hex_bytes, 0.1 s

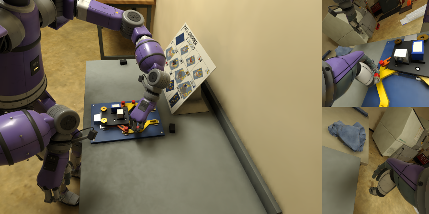R -228 645 279, 0 100 0, -21 0 -98, 28, tips 15 25 124, 24 68 125, 6 69 125, -10 40 66. L -27 693 575, 0 100 -1, 54 0 84, 6, tips 15 -36 124, 24 -58 125, 6 -57 125, -10 -43 56. Base. Camera 1575, 7 70 71, 100 -10 0

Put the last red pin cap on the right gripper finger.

800800800800800800B47800800800800800800800800800800800800800800800800800800FFF800800800800800800800800800800800800800800800
